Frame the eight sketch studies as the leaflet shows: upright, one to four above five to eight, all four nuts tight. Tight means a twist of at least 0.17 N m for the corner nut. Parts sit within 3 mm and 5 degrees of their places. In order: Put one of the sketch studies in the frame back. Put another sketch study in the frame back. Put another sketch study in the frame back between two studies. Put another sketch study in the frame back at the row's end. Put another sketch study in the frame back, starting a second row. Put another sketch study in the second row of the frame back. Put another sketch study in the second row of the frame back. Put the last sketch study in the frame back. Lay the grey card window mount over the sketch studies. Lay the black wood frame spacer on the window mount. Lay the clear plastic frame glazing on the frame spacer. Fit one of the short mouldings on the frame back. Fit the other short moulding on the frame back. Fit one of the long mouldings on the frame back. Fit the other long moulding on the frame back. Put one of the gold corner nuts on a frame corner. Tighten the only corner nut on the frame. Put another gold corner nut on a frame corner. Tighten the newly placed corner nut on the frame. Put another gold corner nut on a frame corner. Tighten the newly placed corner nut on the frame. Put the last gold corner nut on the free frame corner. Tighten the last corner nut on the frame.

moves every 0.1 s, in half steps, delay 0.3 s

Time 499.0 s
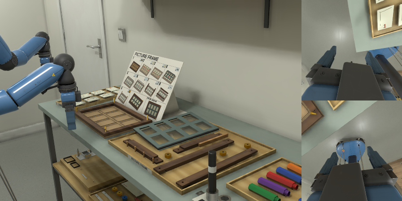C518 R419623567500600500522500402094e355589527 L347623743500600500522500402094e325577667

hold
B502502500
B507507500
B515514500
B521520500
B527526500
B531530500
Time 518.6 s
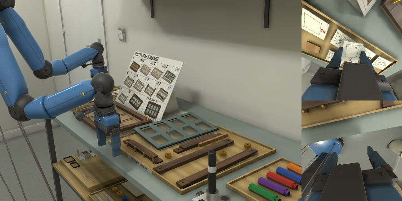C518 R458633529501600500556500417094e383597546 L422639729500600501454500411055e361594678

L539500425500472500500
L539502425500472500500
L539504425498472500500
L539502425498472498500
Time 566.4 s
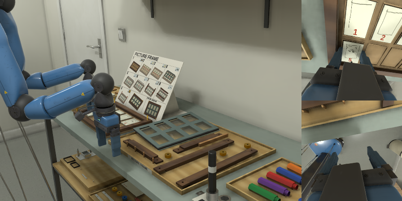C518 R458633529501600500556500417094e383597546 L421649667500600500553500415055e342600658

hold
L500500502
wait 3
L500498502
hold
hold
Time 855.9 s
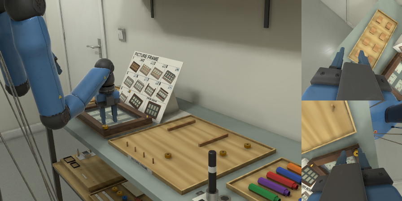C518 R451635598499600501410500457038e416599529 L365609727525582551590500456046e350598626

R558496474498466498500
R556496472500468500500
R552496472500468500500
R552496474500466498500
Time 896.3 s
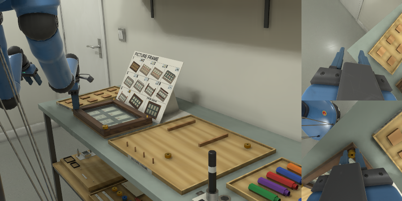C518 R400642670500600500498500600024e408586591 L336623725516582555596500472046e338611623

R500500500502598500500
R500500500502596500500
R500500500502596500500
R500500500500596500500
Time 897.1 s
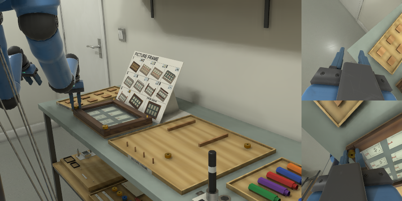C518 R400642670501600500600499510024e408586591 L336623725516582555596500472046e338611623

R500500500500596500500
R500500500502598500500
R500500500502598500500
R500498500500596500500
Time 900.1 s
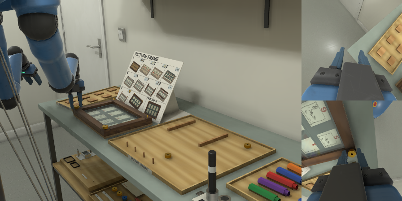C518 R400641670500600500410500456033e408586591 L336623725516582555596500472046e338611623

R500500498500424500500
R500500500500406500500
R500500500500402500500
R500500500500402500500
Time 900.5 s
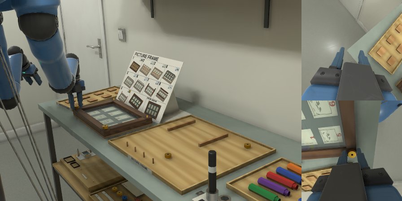C518 R401642670500600500426500433033e408586590 L336623725516582555596500472046e338611623

R500500500500402500500
R498500500500402500500
R498500500500400498500
R498498500500400498500
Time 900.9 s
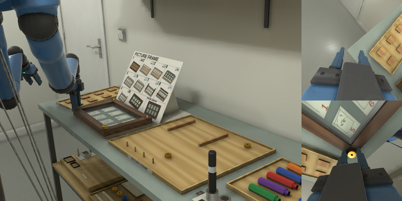C518 R401642670500600500492500400033e408586590 L336623725516582555596500472046e338611623

R500498500498402500500
R500498500498402500500
R500500498500402500500
R500500498500402500500
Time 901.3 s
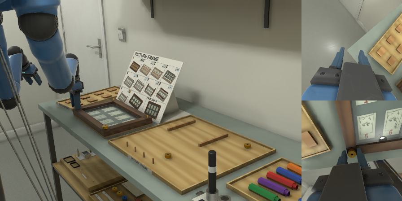C518 R400642670501600500563500423033e408586590 L336623725516582555596500472046e338611623

R500500498500400500500
R500498500500402500500
R500498500500402500500
R500498500500402498500
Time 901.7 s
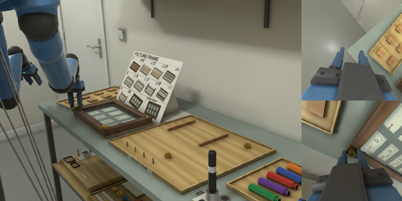C518 R400642670501600500599499488033e408586590 L336623725516582555596500472046e338611623

R500500500500402498500
R500500500498400500500
R500500500498400500500
R500500500500402500500
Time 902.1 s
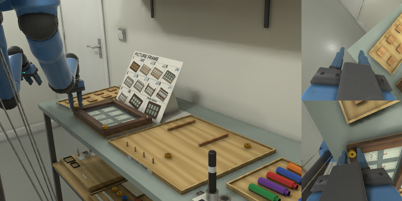C518 R400641670501600501580499559033e408586590 L336623725516582555596500472046e338611623

R500500500500402500500
R502498500500402500500
R502498500500402500500
R500500498500402500500
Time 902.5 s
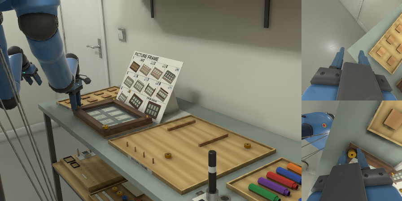C518 R400642670500600500517500599033e408586591 L336623725516582555596500472046e338611623

R500500498500400500500
R500498500500416500500
R500498500500442500500
R500498500500466500500
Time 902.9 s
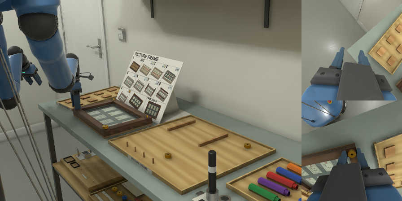C518 R400642670500600500444500583033e408586591 L336623725516582555596500472046e338611623

hold
hold
hold
R500500500500500500467
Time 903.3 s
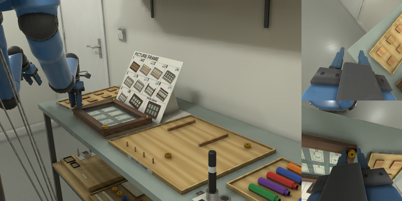C518 R400641670500600500417500555033e408586591 L336623725516582555596500472046e338611623

hold
hold
hold
hold
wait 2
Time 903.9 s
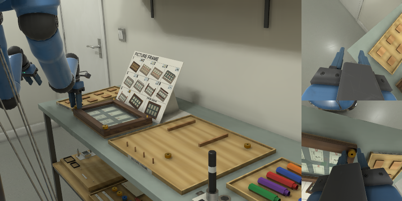C518 R400641670500600500417500555029e408586591 L336623725516582555596500472046e338611623

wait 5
R500502498
hold
hold
R500504498500520500500
R500504498500544500500
R500504498500570500500
R500504498500588500500
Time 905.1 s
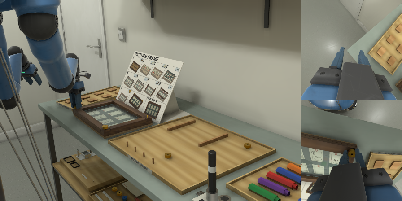C518 R400641670500600500418500557024e408586591 L336623725516582555596500472046e338611623

R500504498500596500500
R500504496500598500500
R500504496502598500500
R500504496500598500500
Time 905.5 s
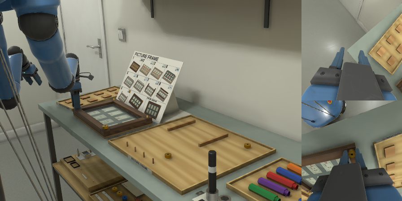C518 R400641670500600500461500592024e408586591 L336623725516582555596500472046e338611623

R500502496500598500500
R502502496500598500500
R500502496500598500500
R500502498500598500500
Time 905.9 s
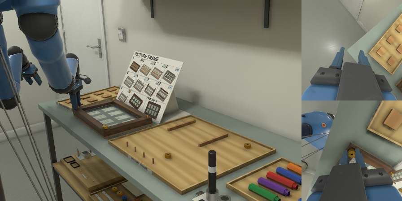C518 R400641670501600501534499594024e408586590 L336623725516582555596500472046e338611623

R500502498500598500500
R500502498500598500500
R500502498500598500500
R500502496500598500500
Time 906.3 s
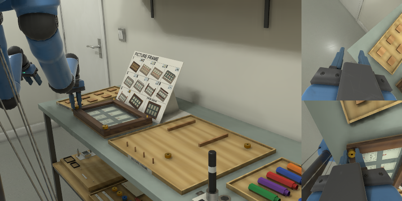C518 R400642670501600500589499546024e408586590 L336623725516582555596500472046e338611623

R500502498502598500500
R500502498500598500500
R500502498500596502500
R502502498500596502500
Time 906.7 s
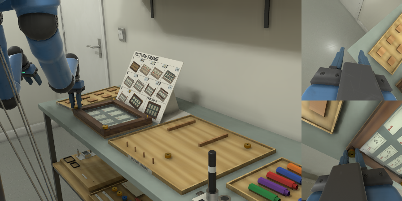C518 R401642670501600500596499472024e408586590 L336623725516582555596500472046e338611623

R502502498500598500500
R500502498500598500500
R500504498500596500500
R500504498500596500500
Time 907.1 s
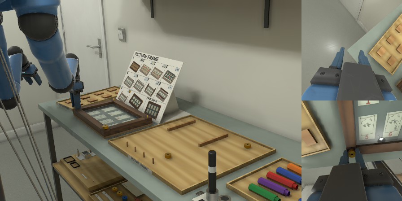C518 R401642670501600500552499414024e408586590 L336623725516582555596500472046e338611623

R502504498500598500500
R502504498502598500500
R502504498502596500500
R502502498500592500500
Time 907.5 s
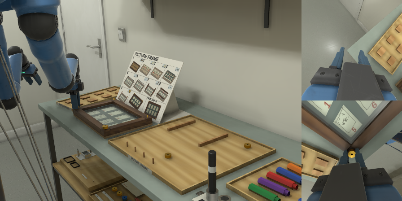C518 R400642670500600499479500402024e408586591 L336623725516582555596500472046e338611623

R502502498500576500500
R500502498500556500500
R500502498500530500500
hold
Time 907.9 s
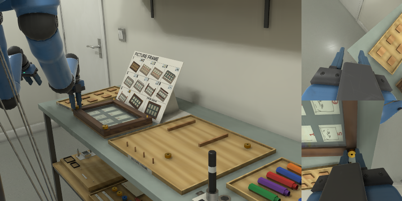C518 R400642670500600500420500439024e408586590 L336623725516582555596500472046e338611623

hold
R500502498500500500514
R500502498500500500509
hold
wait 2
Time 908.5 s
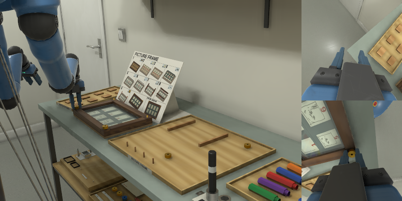C518 R400642670500600500410500456024e408586590 L336623725516582555596500472046e338611623

R500500500500498500500
R500498502500496500500
R500498502500484500500
R500500500500466500500
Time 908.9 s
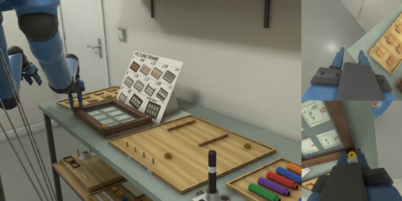C518 R400642670500600500410500456033e408586590 L336623725516582555596500472046e338611623

R502502500500438500500
R502502498500414500500
R500500498500404500500
R500498498500400500500
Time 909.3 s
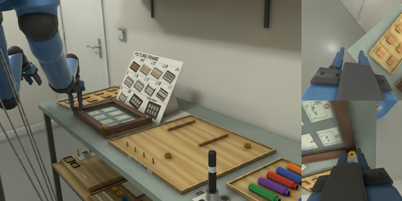C518 R400642670500600500417500444033e408586590 L336623725516582555596500472046e338611623

R500498500500400500500
R500500500500402500500
R498500500500402498500
R498498498500402498500
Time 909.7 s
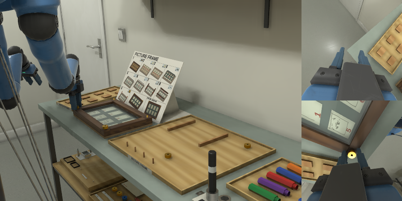C518 R401642670500600500473500404033e408586590 L336623725516582555596500472046e338611623

R500498498498402500500
R500498500498402500500
R500498500500402500500
R500500500500400500500
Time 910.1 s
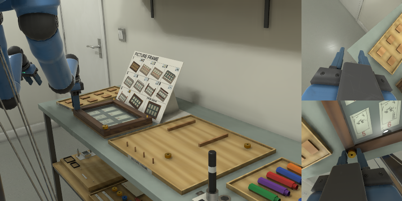C518 R400642670501600500547500412033e408587590 L336623725516582555596500472046e338611623

R500500500500400500500
R498498500500402500500
R500500500500402500500
R500500500500402500500
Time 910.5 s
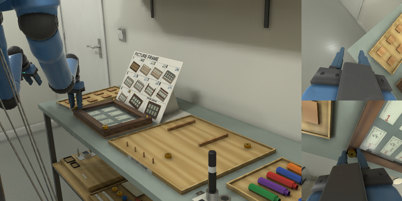C518 R401642670501600500595499469033e408586590 L336623725516582555596500472046e338611623

R500500500500402498500
R500500500500402498500
R500500500500400500500
R500498500500400500500
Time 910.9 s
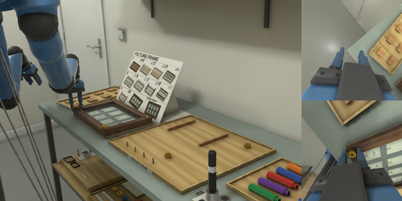C518 R400642670500600501590500543033e408586590 L336623725516582555596500472046e338611623

R500498498500402500500
R500500498498402500500
R500500500500402498500
R500500500500402500500
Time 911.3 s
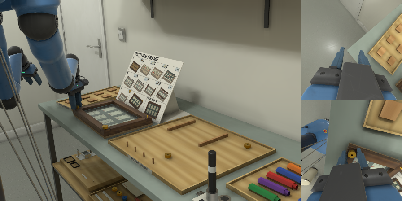C518 R400642670500600501535499594033e408586590 L336623725516582555596500472046e338611623

R500500498500402500500
R500500500500406500500
R500500500500428500500
R500500500500454500500
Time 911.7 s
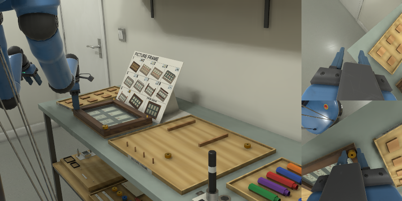C518 R400642670500600500461500592033e408586590 L336623725516582555596500472046e338611623

R500500500500478500500
hold
hold
R500500498500500500468
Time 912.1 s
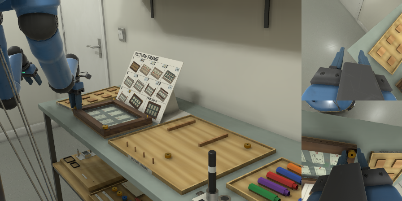C518 R400642670500600500418500558033e408586590 L336623725516582555596500472046e338611623

hold
hold
hold
hold
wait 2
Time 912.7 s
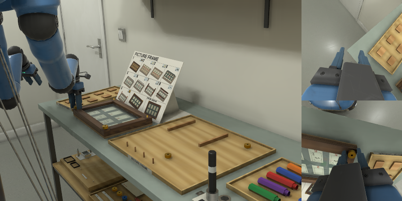C518 R400642670500600500417500555032e408586590 L336623725516582555596500472046e338611623

hold
R500498500500520500500
R500498500500544500500
R500498498500570500500
R500498498500588500500
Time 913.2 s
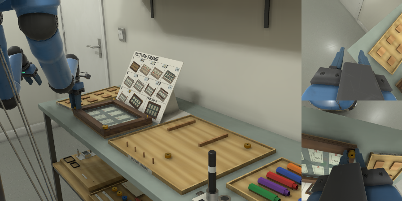C518 R400642670500600500418500557024e408586590 L336623725516582555596500472046e338611623

R502498498500594500500
R502498498500596500500
R502498498500598500500
R502498498500598500500
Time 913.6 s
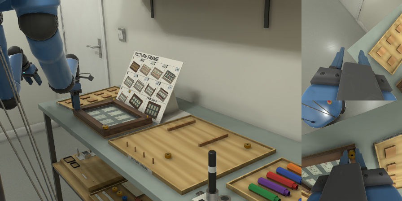C518 R400642670500600500462500592024e408586590 L336623725516582554596500472046e338611623

R500498498502596500500
R500498498502596500500
R500498496500598500500
R502498496500598500500
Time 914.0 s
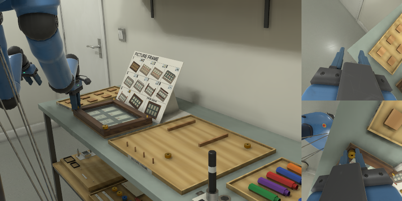C518 R400642670500600500535500594024e408586591 L336623725516582554596500472046e338611623

R502498496500596500500
R502498498500596500500
R500498496500596500500
R500498496500598500500
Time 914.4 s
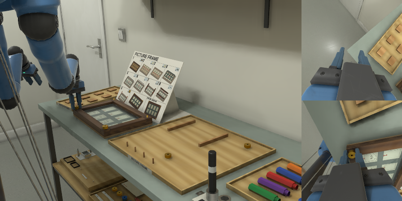C518 R400642670501600501589499545024e408586590 L336623725516582554596500472046e338611623

R500498498500598500500
R500498498500596500500
R500498498500596500500
R500498498500598500500
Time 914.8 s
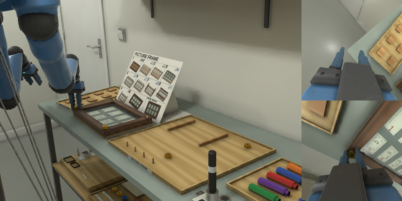C518 R401642670501600500596499472024e408586590 L336623725516582555596500472046e338611623

R500498498500598500500
R500498498502596500500
R498498498502596500500
R498498498500598500500
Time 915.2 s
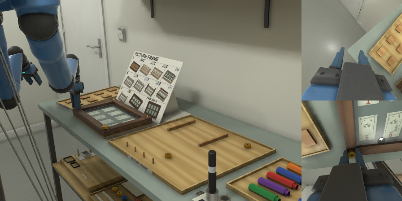C518 R401642670501600500551499414024e408586590 L336623725516582555596500472046e338611623

R498498498502598502500
R498498500502592502500
R498498500500570500500
R498498500500546500500
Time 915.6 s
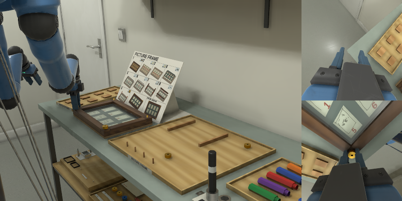C518 R401642670501600499479500402024e408586590 L336623725516582555596500472046e338611623

R498498502500534500500
R498498502500532500500
R498498502502532500500
R500500500500494500500
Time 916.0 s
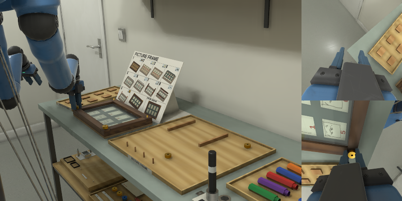C518 R401642670500600499437500422024e408586590 L336623725516582555596500472046e338611623

hold
hold
hold
hold
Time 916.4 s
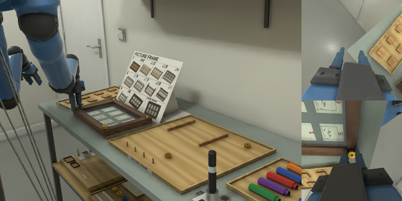C518 R401642670501600499431500427024e408586590 L336623725516582555596500472046e338611623

R500500500500500500515
R500500500500500500509
hold
hold
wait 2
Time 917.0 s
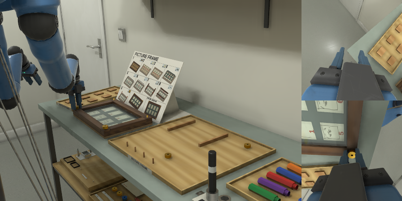C518 R401642670501600499432500427030e408586590 L336623725516582555596500472046e338611623

R500498500500496500500
R498500500500484500500
R498500500500468500500
R500500500500444500500
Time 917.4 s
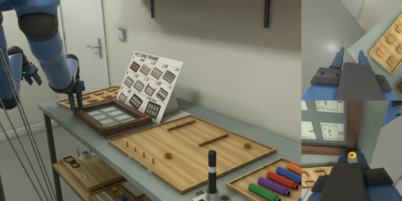C518 R401643670501600499432500427033e408586590 L336623725516582555596500472046e338611623

R500498500500426500500
R500498498498420500500
R500498498498416500500
R500500498500416500500
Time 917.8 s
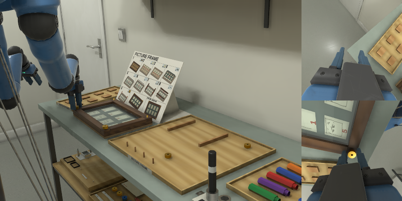C518 R400643670501600499453500412033e408586591 L336623725516582555596500472046e338611623

R502500498500416500500
R500500500500416500500
R500500502498422502500
R500500500498438500500
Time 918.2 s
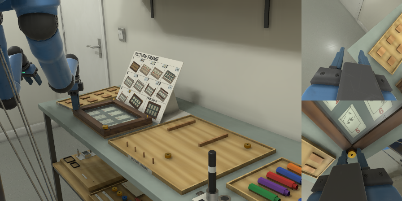C518 R400642670501600499514499401033e408586590 L336623725516582555596500472046e338611623

R502500498500456500500
R500500498500478500500
R500500500500494500500
R500498500
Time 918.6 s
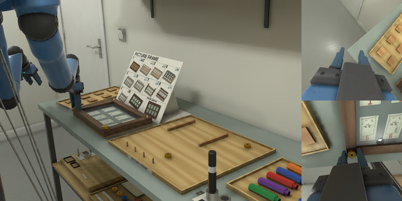C518 R401642670501600499566499425033e408586591 L336623725516582555596500472046e338611623

R500498500500500500468
R500500500
hold
hold
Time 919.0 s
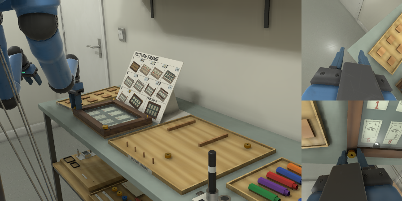C518 R401642670501600499573499432033e408586590 L336623725516582555596500472046e338611623

hold
hold
R500500498500508500500
R500500498500514500500
R502500498500516500500
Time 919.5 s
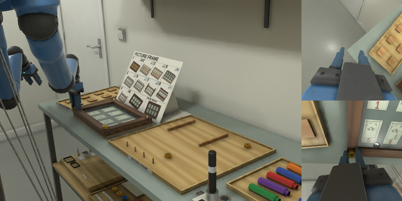C518 R400643670501600500574499432024e408586590 L336623725516582555596500472046e338611623

R502500498500516500500
R502500498500514500500
hold
R502500498500506500500
